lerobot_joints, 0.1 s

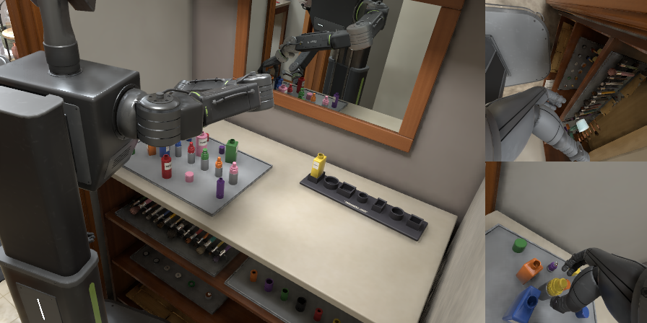R joints 88 30 -109 104 64 -37 31, 487 9 905, 0 0 -100, 54 84 0, 45, tips 12 10 105, 20 68 105, 5 68 106, -9 34 55, -18 33 50. L joints -54 7 2 98 106 -49 56, 147 115 714, 64 -73 22, -5 25 97, 81, tips 13 10 103, 18 -89 104, 3 -90 105, -11 -90 102, -24 -88 86. Torso joints 743. Base. Camera -605 -594 1621, 80 23 -56, 32 -94 8
{"right_j1.pos": 87.7, "right_j2.pos": 29.6, "right_j3.pos": -109.3, "right_j4.pos": 103.9, "right_j5.pos": 64.0, "right_j6.pos": -36.7, "right_j7.pos": 30.5, "right_grip.pos": 56, "right_thumb_x.pos": 12.4, "right_thumb_y.pos": 10.3, "right_thumb_z.pos": 104.5, "right_index_x.pos": 20.1, "right_index_y.pos": 68.0, "right_index_z.pos": 105.4, "right_middle_x.pos": 5.2, "right_middle_y.pos": 68.1, "right_middle_z.pos": 105.6, "right_ring_x.pos": -8.5, "right_ring_y.pos": 33.9, "right_ring_z.pos": 55.1, "right_little_x.pos": -17.9, "right_little_y.pos": 32.9, "right_little_z.pos": 49.9, "left_j1.pos": -54.5, "left_j2.pos": 7.2, "left_j3.pos": 2.2, "left_j4.pos": 97.6, "left_j5.pos": 106.5, "left_j6.pos": -49.3, "left_j7.pos": 55.7, "left_grip.pos": 100, "left_thumb_x.pos": 12.7, "left_thumb_y.pos": 10.3, "left_thumb_z.pos": 103.3, "left_index_x.pos": 17.7, "left_index_y.pos": -89.0, "left_index_z.pos": 104.3, "left_middle_x.pos": 3.3, "left_middle_y.pos": -89.5, "left_middle_z.pos": 105.3, "left_ring_x.pos": -10.5, "left_ring_y.pos": -90.1, "left_ring_z.pos": 102.1, "left_little_x.pos": -23.6, "left_little_y.pos": -87.9, "left_little_z.pos": 85.7, "t1.pos": 742.8, "forward.pos": 0.0, "left.pos": 0.0, "turn_left.pos": 0.0}

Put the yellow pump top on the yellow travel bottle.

{"right_j1.pos": 85.4, "right_j2.pos": 29.1, "right_j3.pos": -109.6, "right_j4.pos": 102.4, "right_j5.pos": 61.7, "right_j6.pos": -35.6, "right_j7.pos": 30.8, "right_grip.pos": 51, "right_thumb_x.pos": 12.6, "right_thumb_y.pos": 12.8, "right_thumb_z.pos": 104.5, "right_index_x.pos": 20.1, "right_index_y.pos": 65.8, "right_index_z.pos": 105.4, "right_middle_x.pos": 5.2, "right_middle_y.pos": 65.4, "right_middle_z.pos": 105.5, "right_ring_x.pos": -8.6, "right_ring_y.pos": 33.7, "right_ring_z.pos": 55.1, "right_little_x.pos": -17.6, "right_little_y.pos": 32.9, "right_little_z.pos": 50.0, "left_j1.pos": -54.4, "left_j2.pos": 7.2, "left_j3.pos": 2.2, "left_j4.pos": 97.6, "left_j5.pos": 106.5, "left_j6.pos": -49.3, "left_j7.pos": 55.7, "left_grip.pos": 100, "left_thumb_x.pos": 12.6, "left_thumb_y.pos": 10.3, "left_thumb_z.pos": 103.3, "left_index_x.pos": 17.7, "left_index_y.pos": -89.0, "left_index_z.pos": 104.3, "left_middle_x.pos": 3.3, "left_middle_y.pos": -89.5, "left_middle_z.pos": 105.3, "left_ring_x.pos": -10.5, "left_ring_y.pos": -90.1, "left_ring_z.pos": 102.1, "left_little_x.pos": -23.7, "left_little_y.pos": -87.9, "left_little_z.pos": 85.7, "t1.pos": 742.8, "forward.pos": 0.1, "left.pos": 0.1, "turn_left.pos": 0.0}
